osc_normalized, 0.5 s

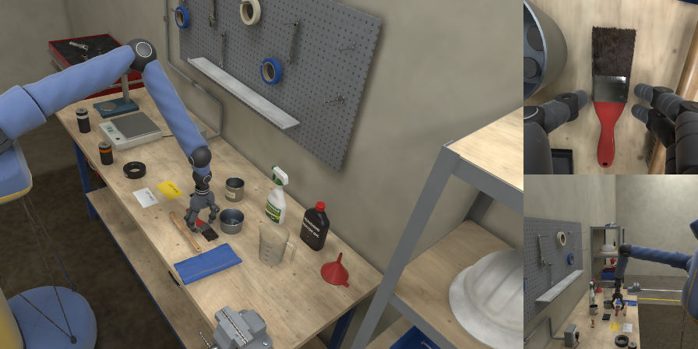R 717 -451 29, 0 -4 -100, -100 0 0, 59, tips 0 -41 176, 15 40 178, -15 40 178. Camera 32 -1517 1298, 54 58 -61, 78 -62 10

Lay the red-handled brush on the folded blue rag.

[0.000, 0.001, -0.046, 0.000, 0.000, 0.000, 0.25, 0.000, 0.008, 0.000, 0.000, -0.013, 0.001, 0.000, -0.014, -0.002]
